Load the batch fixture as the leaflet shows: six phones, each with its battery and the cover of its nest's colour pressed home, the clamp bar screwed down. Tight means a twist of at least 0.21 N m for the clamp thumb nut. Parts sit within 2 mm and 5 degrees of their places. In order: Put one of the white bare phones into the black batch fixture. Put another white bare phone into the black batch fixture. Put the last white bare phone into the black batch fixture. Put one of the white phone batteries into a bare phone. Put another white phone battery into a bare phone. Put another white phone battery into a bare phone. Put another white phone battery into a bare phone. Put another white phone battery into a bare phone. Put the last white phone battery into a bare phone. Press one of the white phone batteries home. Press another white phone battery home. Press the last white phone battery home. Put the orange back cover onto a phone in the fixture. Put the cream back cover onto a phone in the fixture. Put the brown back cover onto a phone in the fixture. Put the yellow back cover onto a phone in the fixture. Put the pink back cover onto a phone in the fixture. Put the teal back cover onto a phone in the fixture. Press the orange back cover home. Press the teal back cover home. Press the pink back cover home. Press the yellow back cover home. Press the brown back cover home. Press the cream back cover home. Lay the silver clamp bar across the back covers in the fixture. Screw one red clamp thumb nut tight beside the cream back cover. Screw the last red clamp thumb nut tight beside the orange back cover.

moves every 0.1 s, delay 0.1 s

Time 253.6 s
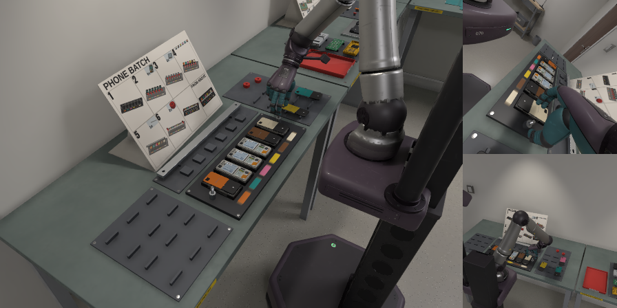C542 R545668500496600497446495416052t515513624i524580625m507580625r490540565l479539560e583552474

R531499542498501500500
R526502536498501501500
R523506529
R517512521499501500500
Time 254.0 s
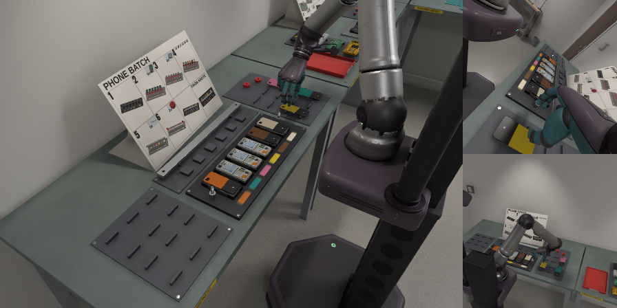C542 R554668514495600494445492417052t515513624i524580625m507580625r490540566l479539560e586556482

R512518514
R507523507
R504524503
R501521500e495511512
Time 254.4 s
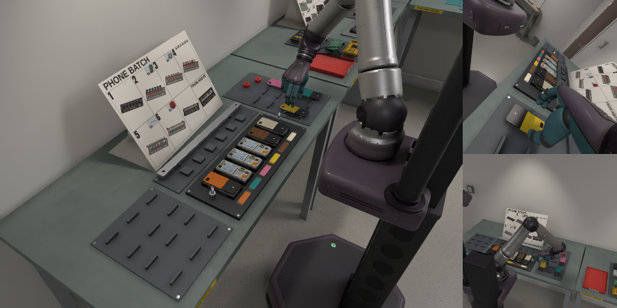C542 R558674519495600493444492417052t515513624i524580625m507580625r490540566l479539560e587561488

R500516499
R499510499
hold
hold
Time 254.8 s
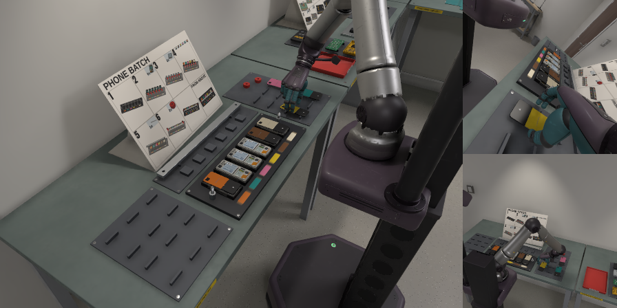C542 R558680519496600493444492417052t515513624i524580625m507580625r490540566l479539560e586564492

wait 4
R501502499
R501504499
R501506499
R502506499
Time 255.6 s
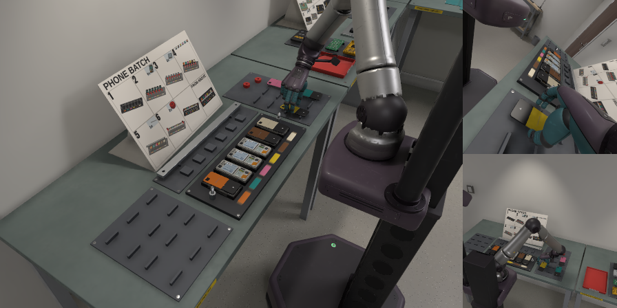C542 R558681519496600494444492417052t515513624i524580625m507580625r490540566l479539560e585564492

R501506499
R501505499
R501504499
hold
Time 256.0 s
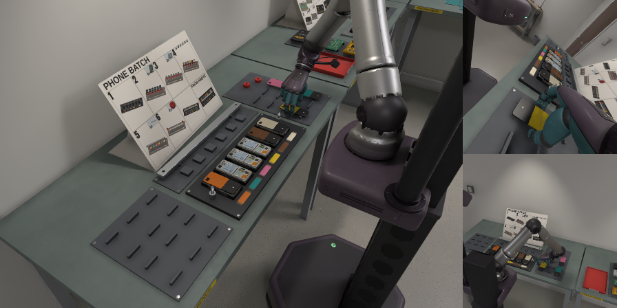C542 R558683519496600493444492417052t515513624i524580625m507580625r490540566l479539560e585566494

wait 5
R500499499t499500500
hold
hold
hold
hold
Rt501500500
hold
hold
hold
Rt500505500i500495500m500495500
hold
Rt500505500i500495500
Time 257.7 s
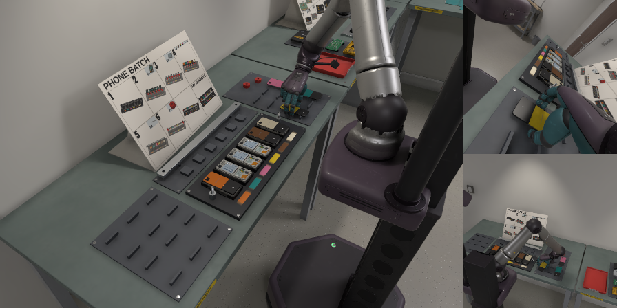C542 R558683519496600493444492417050t515514624i524579625m507579625r490540566l479539560e585566494

Rt500504500i500495500m500496500
Rt500499500m500496500
Rt500501500i499500500m499500500
Rt500507499i499499500m500499500r500500499l500500499
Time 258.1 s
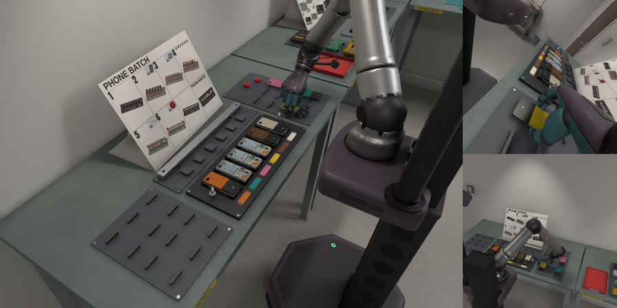C542 R558683519496600493444492417043t515516624i524574625m507574625r490540566l479539560e585566494

Rt501513498i499497499m500498499r500500497l501500497
Rt501514498i500494499m500495499
Rt501512498r500500497l501501497
Rt501512498i499493499m500493498r500500497
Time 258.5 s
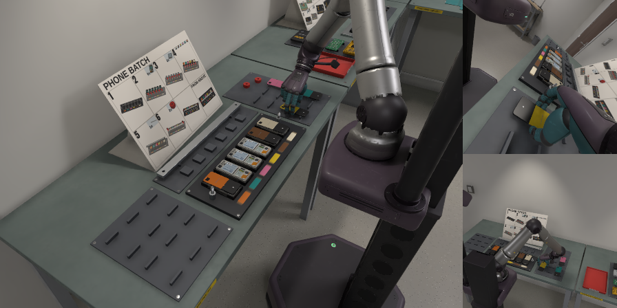C542 R558683519496600493444492417041t515519624i524575625m506575625r490540563l479539557e585566494

Rl500500498
Rr500500497l500500498
hold
Ri500493499r500501497l500501498
hold
R501498499
R500495500t500513498r500501499l500501498
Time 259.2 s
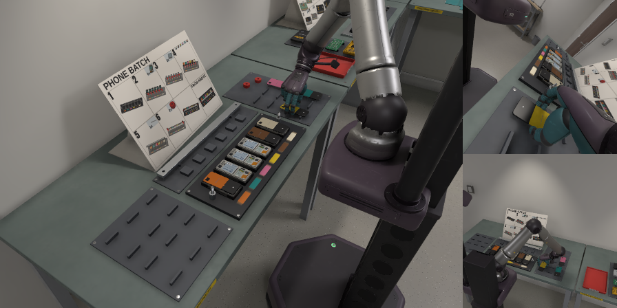C542 R558683519496600493444492417040t515519624i524574625m507574625r490541558l479541553e585566494

R500490500
R500486500
R501482499r499501499
R501476498
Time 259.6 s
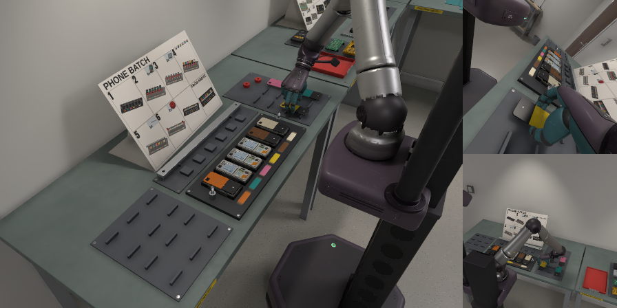C542 R558681519496600494444492417040t515519624i524574625m507574625r490542557l478542551e586565493

R500471498
R497469496
R494472492
R489481485
